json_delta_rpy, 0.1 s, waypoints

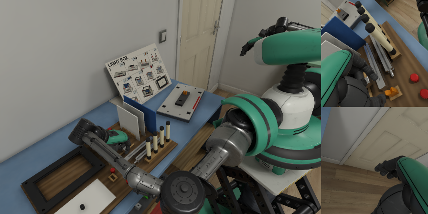R 445 -305 1132, 0 0 -100, 100 0 0, 96, tips 15 -12 123, 21 106 124, 4 106 125, -13 107 122, -28 104 102. L 262 554 976, 0 0 -100, -36 93 0, 16, tips 15 -25 124, 15 -69 125, 7 -43 74, -10 -40 66, -22 -39 60. Base. Camera -211 638 1554, 70 -38 -60, -48 -88 -1

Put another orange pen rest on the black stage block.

{"right": {"position": {"x": 0.3, "y": -0.1, "z": 0.1}}, "left": {"position": {"x": 0.1, "y": 0.8, "z": -43.8}, "grip": 0.17, "thumb": {"thumb_x": 0.1, "thumb_y": 0.0, "thumb_z": 0.0}, "index": {"index_x": -0.4, "index_y": 0.9, "index_z": -0.1}, "middle": {"middle_x": 0.0, "middle_y": -0.1, "middle_z": 0.2}, "ring": {"ring_x": 0.0, "ring_y": -0.1, "ring_z": -1.4}, "little": {"little_x": 0.2, "little_y": 0.0, "little_z": 0.1}}, "base": {"forward": 0.1, "left": -0.1, "turn_left": 0.0}}
